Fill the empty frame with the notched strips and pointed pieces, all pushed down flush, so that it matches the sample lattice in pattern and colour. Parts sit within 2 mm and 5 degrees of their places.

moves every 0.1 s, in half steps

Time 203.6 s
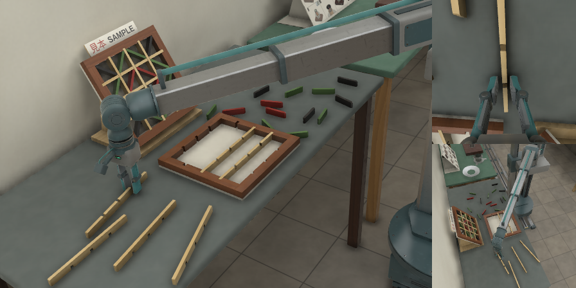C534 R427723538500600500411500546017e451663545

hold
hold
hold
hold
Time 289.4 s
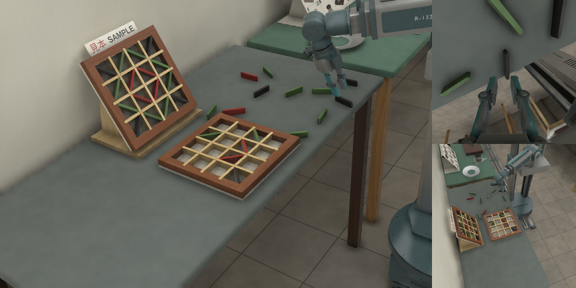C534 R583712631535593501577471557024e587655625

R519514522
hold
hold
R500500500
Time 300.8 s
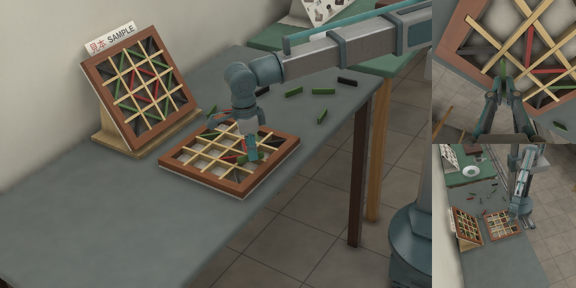C534 R509713552508600501486500599007e529654559

R497518501
R496520499
R493514500
R496510499498500506500
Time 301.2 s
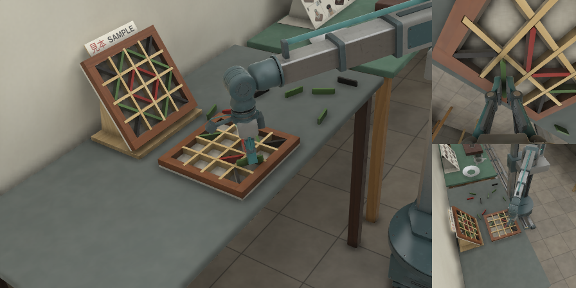C534 R509716552508600501486500599007e528656559

R498510499498500513500
R502518501499500516500
R502524501498500513500
R502528501
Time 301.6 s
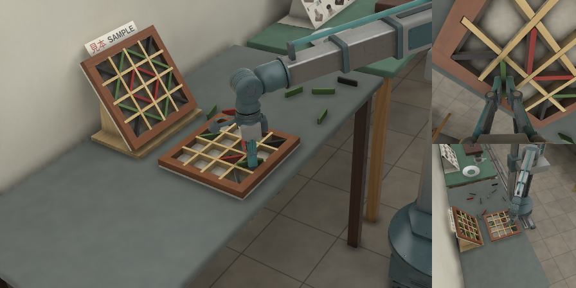C534 R509719552501600500486500599007e532658559

R500524500
R500518500
hold
hold
R500506500500500500515
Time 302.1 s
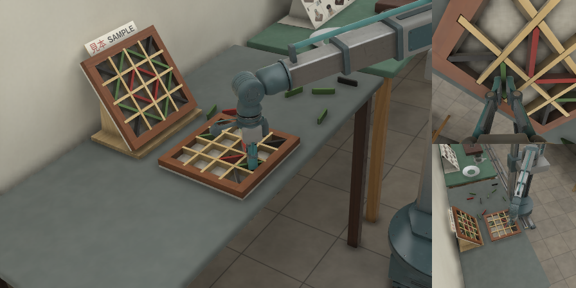C534 R509721552500600500486500599007e533660560

R500506500500500500509
hold
hold
R503496499
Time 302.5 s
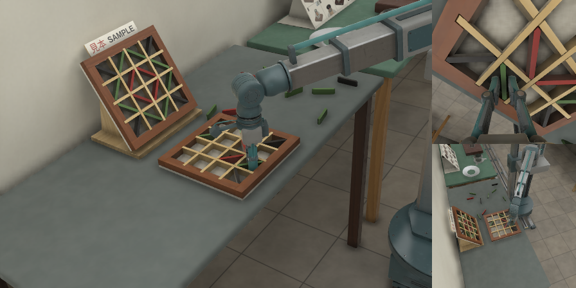C534 R509722552500600500486500599016e533661560

R503476499
R505454503500498500508
R519440518500494500500
R538440540498486499500
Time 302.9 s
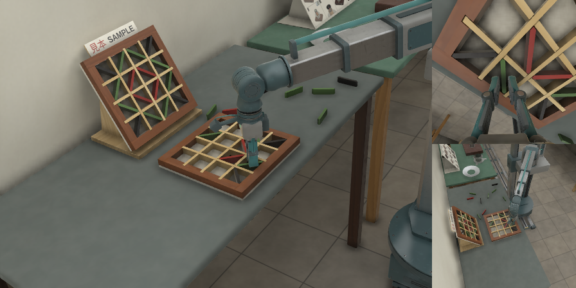C534 R510716553499600500485500599018e534656560

R562454572498474499500
R582470595497464498500
R598484608496454499500
R606490611494448498500
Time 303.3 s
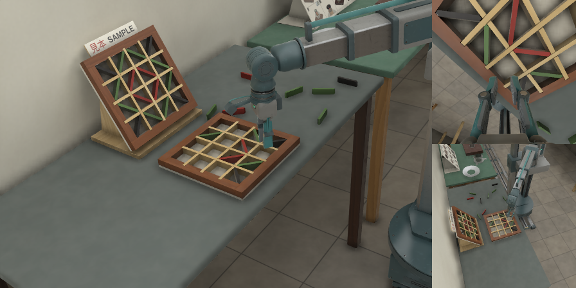C534 R521710566500600498468502595024e545651573

R610496615495444497500
R614498617495442497500
R611502617496440495500
R605502616496440495500
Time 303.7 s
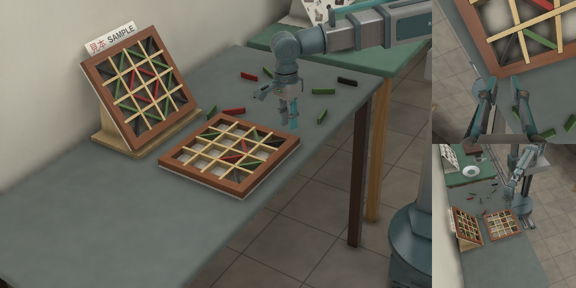C534 R539709585503600495440506580024e563650591

R603500612496444495500
R602500609496448495500
R600506602498456496500
R589514593499464494500
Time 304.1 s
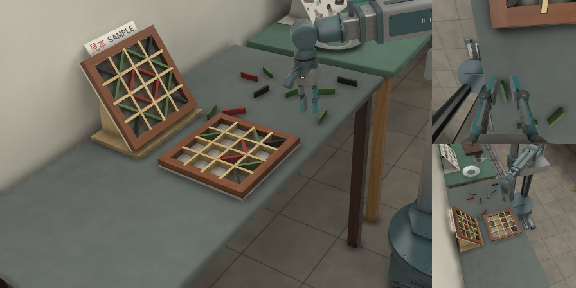C534 R556710603507600494419509558024e577650606

R567522572501474496500
R544526552501482498500
R524522529
hold
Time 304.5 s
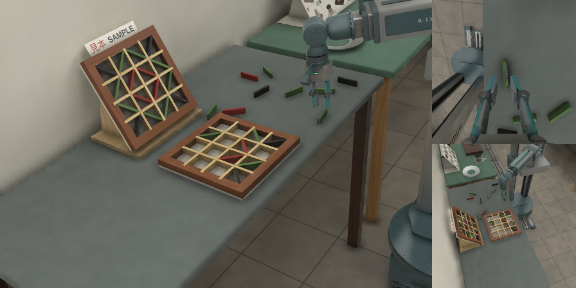C534 R565713613509599494413510548024e585653614

hold
R499500502501500498500
hold
hold
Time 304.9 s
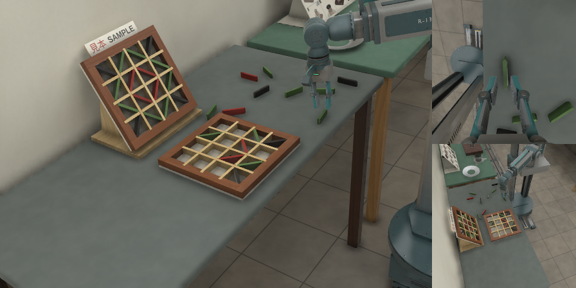C534 R566714613509599495413510547024e585654614

hold
R501520498
R501538498
R501552498
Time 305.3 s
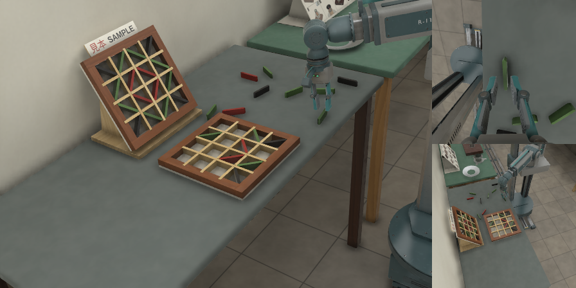C534 R566716613509599495413511548024e585655614

R501550498
R501534498
hold
hold
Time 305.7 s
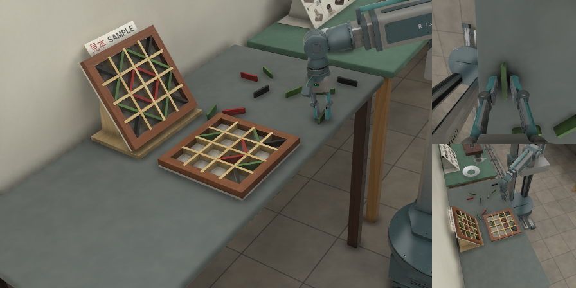C534 R566723613509599495413511548024e585661613

R500500500500498500476
R500500500
hold
hold
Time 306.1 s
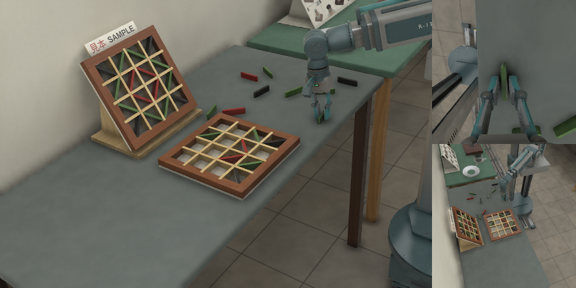C534 R566723613509599495412511547013e585661613

hold
hold
hold
hold
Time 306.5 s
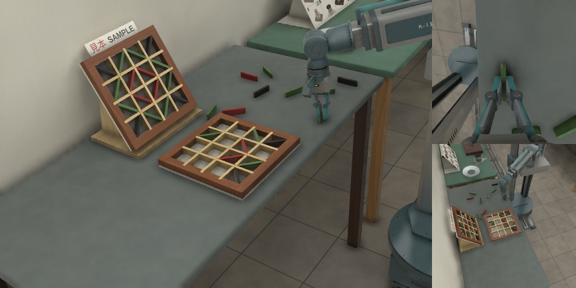C534 R566723613510599495412511547007e585661613

hold
hold
R500476500
R498450496500502500500
R479428481500508500500
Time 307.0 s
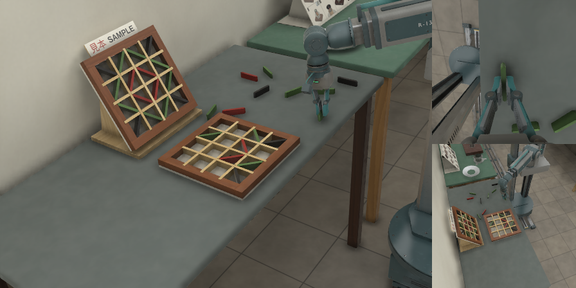C534 R566718613509599495412511547007e585658613

R454422461502514501500
R422440434503522502500
R397462413504530501500
R384484401504538501500
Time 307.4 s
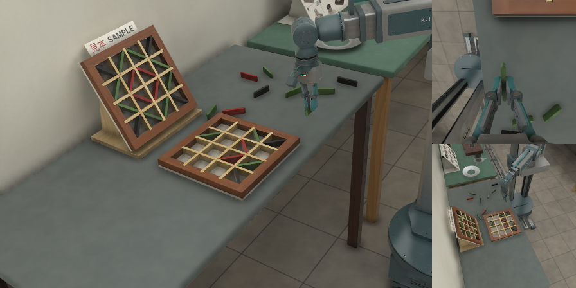C534 R553709602508600496419509558007e576650606

R378496395504544501500
R374498394506548502500
R368498392506550502500
R365496393506550502500
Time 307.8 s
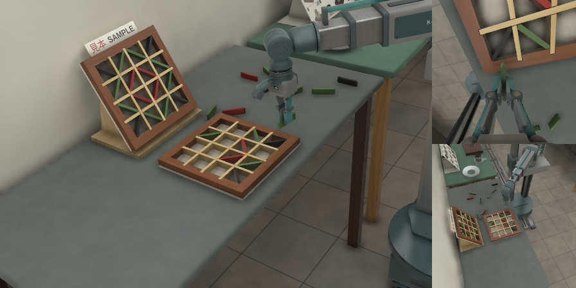C534 R533709585507600498437506578007e556650591

R364498394507550500500
R365498393507550500500
R365498390506550499500
R365500393506548499500
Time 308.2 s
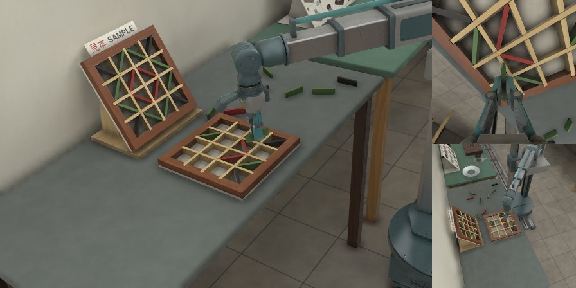C534 R511708568507600500461503592007e534650575

R367502397506544499500
R380510406504538498500
R398518415503530499500
R423528435503522499500
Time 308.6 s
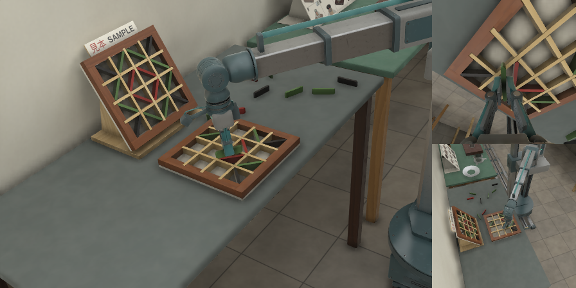C534 R492710553509600501481500598007e512651560

R446532455502514501500
R469524478
hold
hold
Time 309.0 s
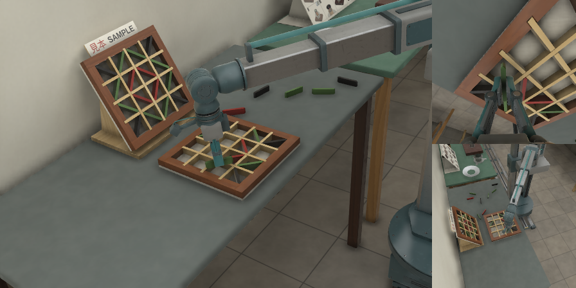C534 R486714549508600501486500599007e505655555

hold
R496510499
R494518498
R491518499
R491514499
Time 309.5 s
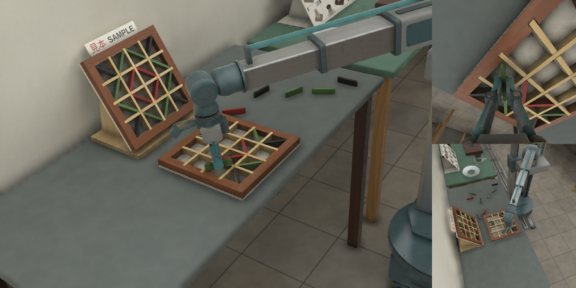C534 R485716549508600501486500599007e505656555

R494508498498500506500
R498510499497500512500
R502516497497500515500
R502524497498500513500
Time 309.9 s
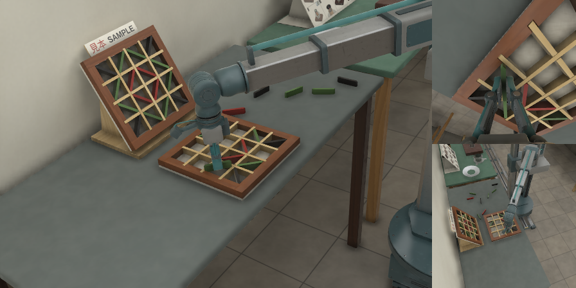C534 R485717549504600501486500599007e507657556

R501530498
R501528498
R500520500499500502500
hold
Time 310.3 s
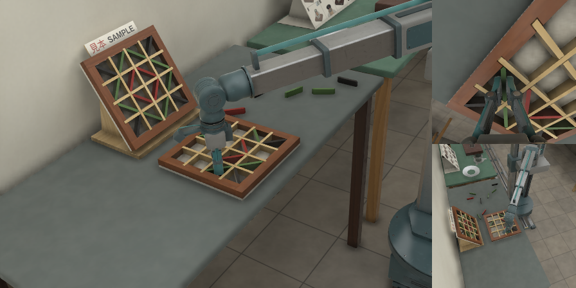C534 R486721549500600500486500599007e509661556

hold
hold
R498506499500500500515
R498506499500500500509
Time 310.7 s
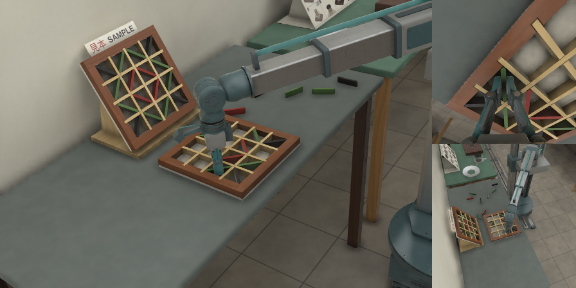C534 R485721549500600500486500599010e509661556

hold
hold
R500486500
R499464502
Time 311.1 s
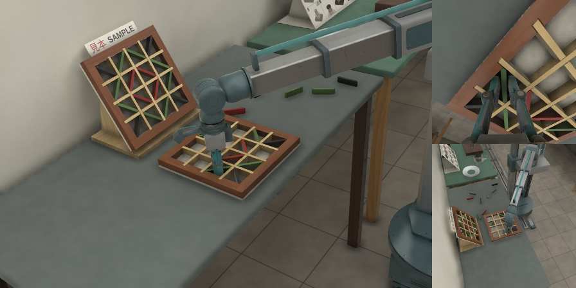C534 R485721549500600500486500599016e509661556

R506444512500498500508
R519434532
R538442565500494500500
R557460600500492500500
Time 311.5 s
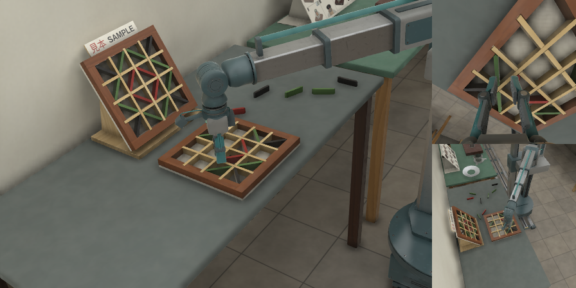C534 R489711555500600500484500599024e512653559

R572476625500490500500
R581488636500488500500
R583494637500486500500
R583498637500486500500
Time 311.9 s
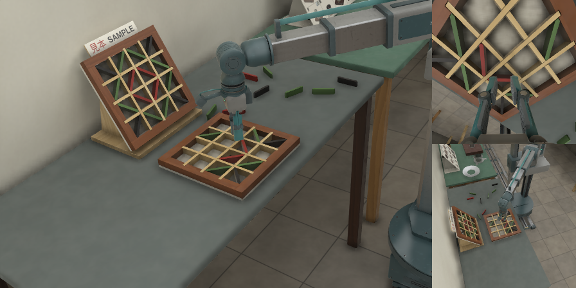C534 R501709576500600499478501597024e524650578

R582500639500484500500
R579504639501484498500
R580504638503484499500
R583504637503484499500
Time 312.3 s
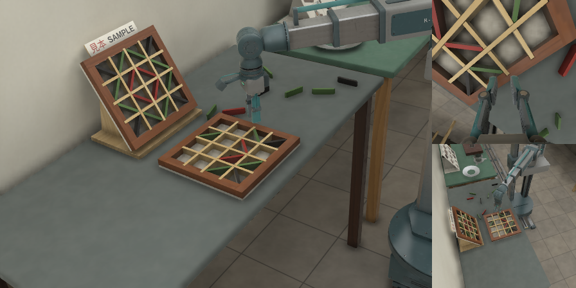C534 R514709599500600499469501595024e538650598

R583500637502482501500
R582496639500482500500
R581496640500484500500
R583498644501484498500
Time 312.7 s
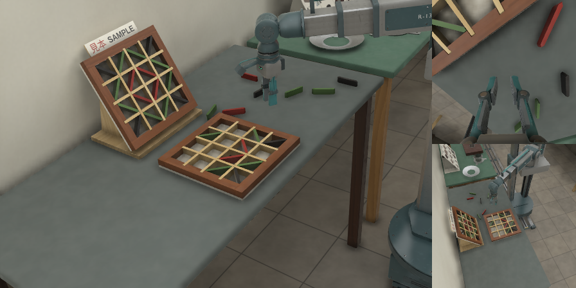C534 R528709621500600499460501592024e551650617

R586502644501486498500
R588504640501486498500
R583508630502488501500
R576514615502490501500
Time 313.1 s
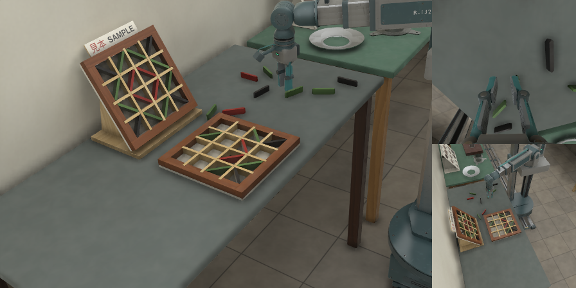C534 R542710644500600499453501588024e564650635

R560520592
R543526568501496498500
R525526544501496498500
hold
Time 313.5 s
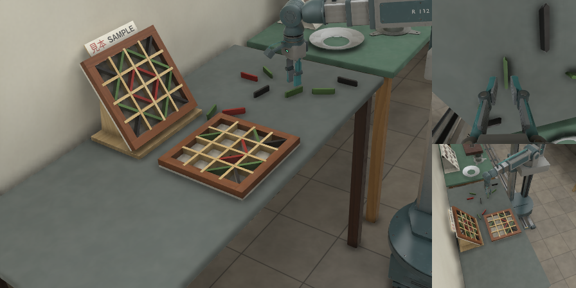C534 R549714655500600499450501587024e572653646

hold
hold
hold
R498518499
R498536499
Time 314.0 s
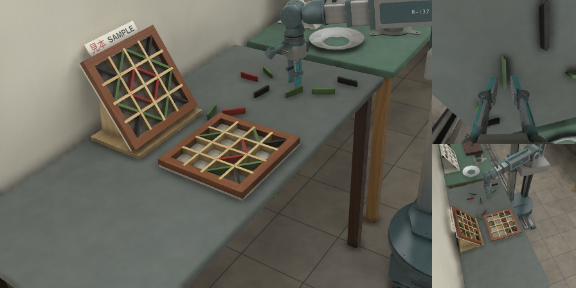C534 R549715655500600499450501587024e572654646

R498548499
R500546500
R500530500
R500516500
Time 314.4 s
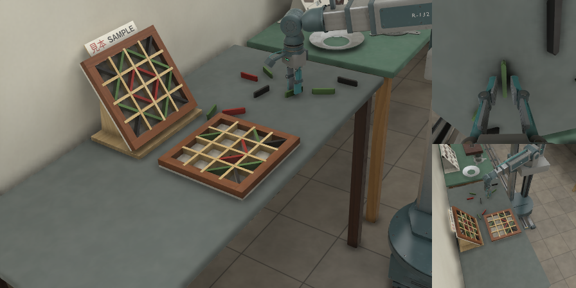C534 R549722655500600499450501587024e572660646

hold
R500502500500500500476
R500500500
hold
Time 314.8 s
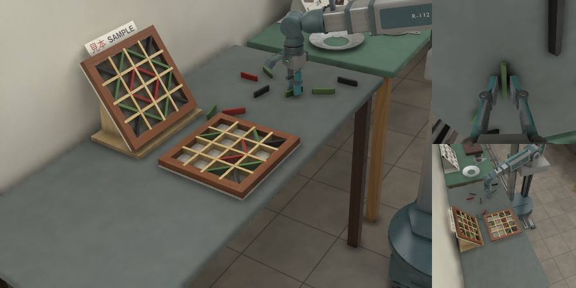C534 R549722655500600499450501587018e572661646

hold
hold
hold
hold
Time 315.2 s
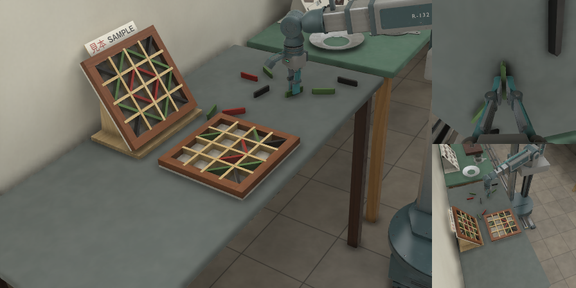C534 R549722655500600499450501587007e572661646

hold
R500476500
R496452495
R481428478501504498500
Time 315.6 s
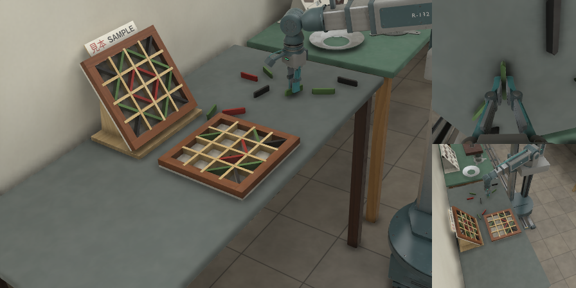C534 R549719655500600499450501587007e572658646

R464422451501508498500
R436440420502514497500
R416466396502518497500
R401486379502522497500
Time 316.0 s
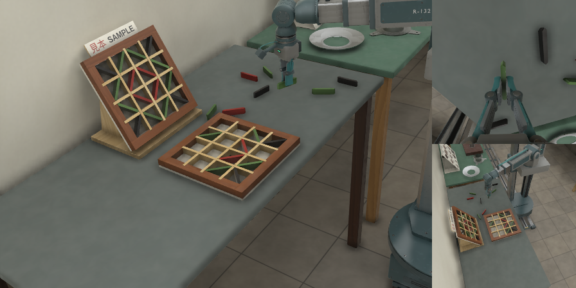C534 R541709645501600501455500590007e564650637

R395494370501526496500
R393494366501528496500
R391496365502528494500
R395500367502528494500
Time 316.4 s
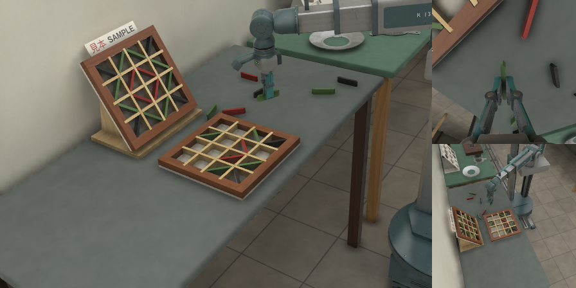C534 R523708624505600502469500595007e546649620

R399506372501526496500
R407512381498524496500
R417518392499518497500
R434526413499514497500
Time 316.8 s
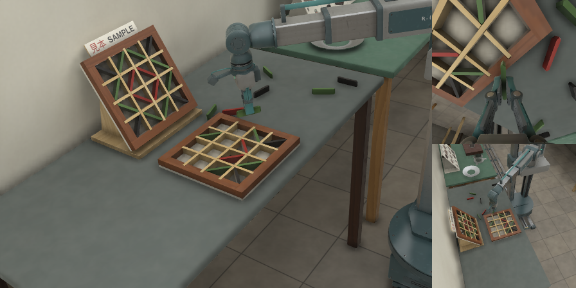C534 R508709604508600502483500598007e528651603

R451530437
R473524465
R487514484
hold
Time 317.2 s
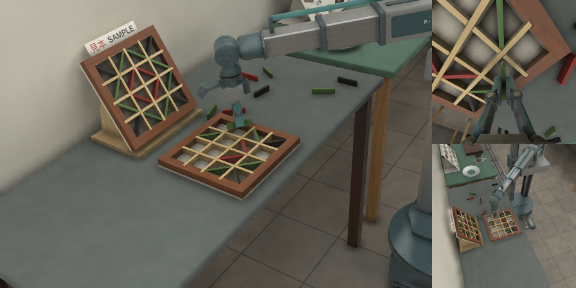C534 R501713596508600501486500599007e522654596

hold
hold
R500508500
R498514499
R497516498
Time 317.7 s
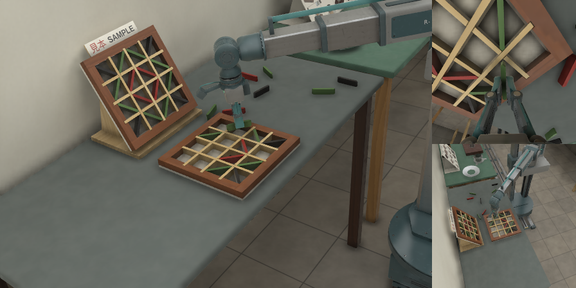C534 R501715596508600501486500599007e522655596

R492512497
R494508498498502506500
R497508498498502513500
R500518500497500515500
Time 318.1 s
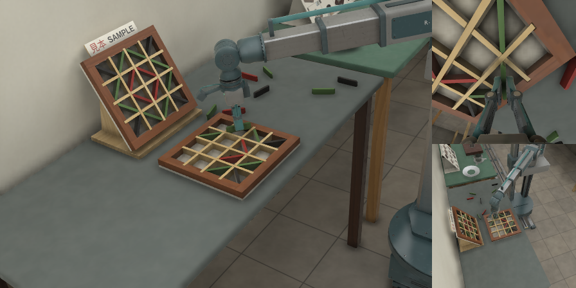C534 R501716596506600501487500599007e522657596

R502526501498500513500
R502530501
R502526501499500504500
R502518501
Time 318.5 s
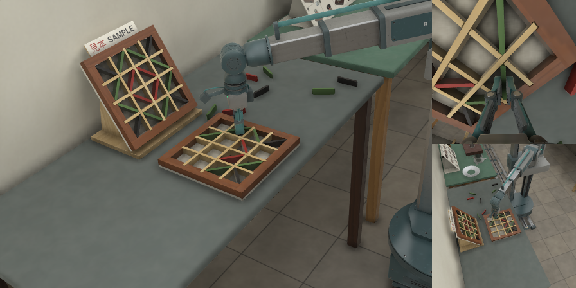C534 R501720596500600500486500599007e526660597

hold
hold
hold
R500508500500500500515
R500508500500500500509
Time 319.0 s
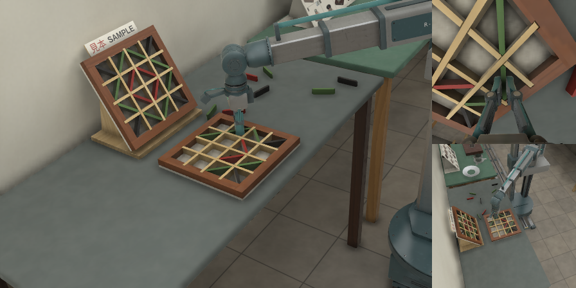C534 R501721596500600500486500599008e526660597

hold
hold
R500486500
R501464498
